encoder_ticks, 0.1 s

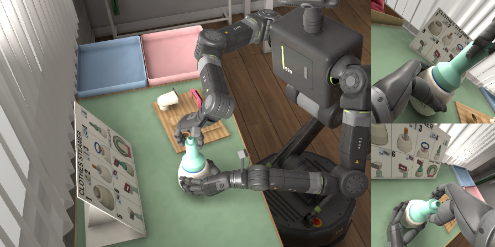R joints 112 -9 -98 55 76 -111 122, 578 25 186, 1 0 -100, 42 -91 0, 41, tips 11 18 124, 24 73 125, 6 74 125, -10 43 56, -22 42 51. L joints 32 26 -31 98 55 -27 60, 582 35 60, 17 -95 -26, -99 -17 -1, 96, tips 16 17 121, 22 -99 126, 5 -102 126, -12 -103 122, -28 -98 106. Torso joints 194. Base. Camera 1043 880 1192, -34 -64 -68, -83 54 -9
3324,1941,934,2670,2913,784,3440,41,11,18,124,24,73,125,6,74,125,-10,43,56,-22,42,51,2413,2339,1695,3160,2676,1737,2725,96,16,17,121,22,-99,126,5,-102,126,-12,-103,122,-28,-98,106,194,0,0,2048

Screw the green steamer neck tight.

3324,1940,934,2668,2914,783,3438,52,15,12,123,24,79,125,6,80,125,-10,41,60,-22,41,54,2411,2338,1697,3160,2673,1730,2731,87,14,3,122,21,-87,129,4,-92,126,-11,-96,123,-28,-98,106,193,0,0,2048
